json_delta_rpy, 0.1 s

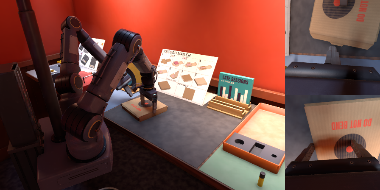R 452 93 40, -1 8 -100, -17 98 8, 104. L 419 285 47, 40 -32 -86, -90 -29 -31, 0. Base. Camera 27 -864 623, 34 83 -43, 91 -41 -6

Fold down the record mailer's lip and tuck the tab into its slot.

{"right": {"position": {"x": 0.4, "y": -0.4, "z": 1.3}, "rotation": {"roll": 1.1, "pitch": 0.3, "yaw": 0.0}}, "left": {"position": {"x": -0.1, "y": 0.4, "z": -5.5}, "rotation": {"roll": 0.5, "pitch": 0.2, "yaw": 0.0}}}
